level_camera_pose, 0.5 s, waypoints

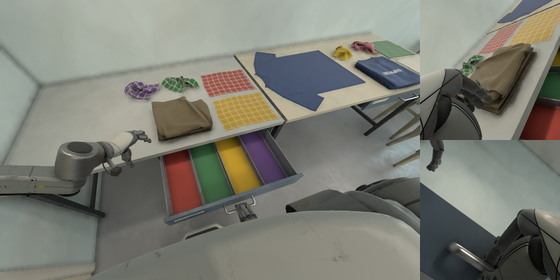R 129 754 163, -26 46 85, -13 -89 45, 0, tips 16 37 133, 22 50 134, 6 49 133, -11 52 131. L -277 537 321, 6 98 16, -32 17 -93, 97, tips 9 5 133, 25 -107 135, 6 -107 135, -12 -108 131. Base. Head -17 54. Camera 1469, 0 82 58, 100 0 0
R532689291474546585487411545000t500500500i500500500m500500500r500500500 L431634330506598516468517407097t500500500i500500500m500500500r500500500 B500500500 E500500

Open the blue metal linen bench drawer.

R533688287475547585487412545000t503529488i499488494m499497498r500497499 L431634330506598516468517407096
